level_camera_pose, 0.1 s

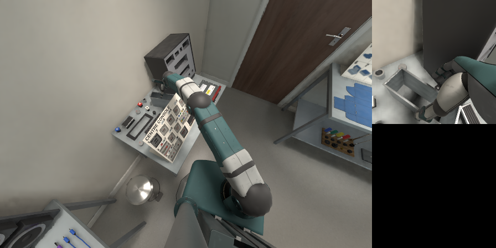R -177 721 664, -36 92 -16, 9 20 97, 78, tips 15 0 125, 21 93 126, 5 93 125. Base. Head 20 62. Camera 880, 0 88 47, 100 0 0
R456680416464592484509520597078t500500500i500500500m500500500 B500500500 E500500

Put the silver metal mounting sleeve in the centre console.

R456682416464592485508519598078
